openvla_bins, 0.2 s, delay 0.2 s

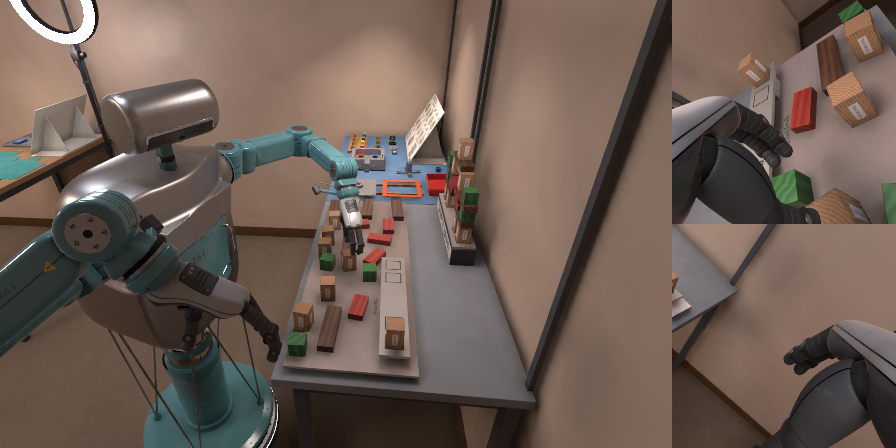R -142 162 512, 3 86 51, 100 1 -8, 96, tips 15 -12 123, 21 106 124, 4 106 125. L 44 61 1124, 3 86 50, -30 -47 83, 54, tips 15 -13 124, 21 -81 125, 4 -82 125. Base. Camera 729, -3 -86 -51

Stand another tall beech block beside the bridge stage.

128 128 128 128 128 128 255 128 128 128 128 128 128 128 128 128 127 129 132 128 131 128 142 128 128 128 128 128 128 128 128 128 128 128 128
